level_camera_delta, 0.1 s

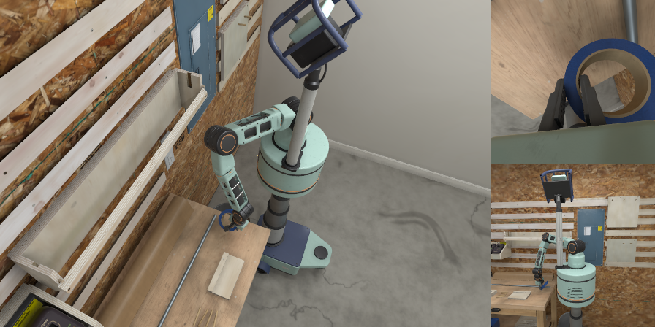R 32 1578 807, -13 98 14, -77 -19 61, 19. Camera 1642, 4 79 61, 100 -5 0

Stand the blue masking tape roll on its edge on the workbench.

R505504514520494486481
